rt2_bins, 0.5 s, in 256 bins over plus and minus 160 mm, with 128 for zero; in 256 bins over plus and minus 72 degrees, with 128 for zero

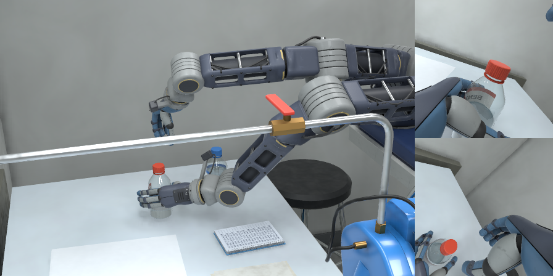R 872 -80 216, 0 0 -100, 30 -95 0, 48, tips 12 9 105, 18 69 105, 4 70 105, -11 69 102. L 895 -92 64, 32 -89 -33, -94 -34 -1, 81, tips 13 11 103, 18 -89 104, 4 -90 105, -11 -89 102. Camera 1086 1294 787, -21 -90 -38, -97 24 -2

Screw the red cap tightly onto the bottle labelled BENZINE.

0 122 127 138 128 128 128 102 128 128 128 128 128 128 128 128 128 128 128 128 111 176 145 128 128 128 0 128 127 128 128 128 128 128 128 128 128 128 128
